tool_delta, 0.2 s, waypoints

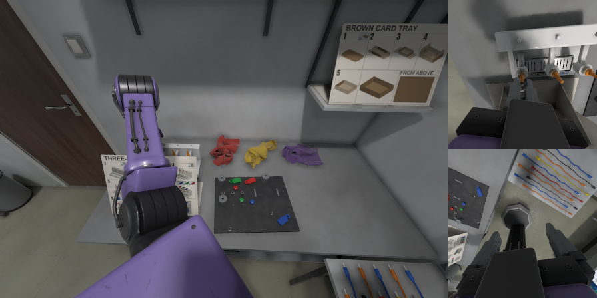R 371 290 -5, 0 100 0, 60 0 -80, 94. L -357 606 607, 0 100 0, 95 0 -30, 13. Base. Head 53 45. Camera 783, 0 71 70, 100 0 0

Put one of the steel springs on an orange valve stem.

R500500500 L501499527500500500494 B500500500
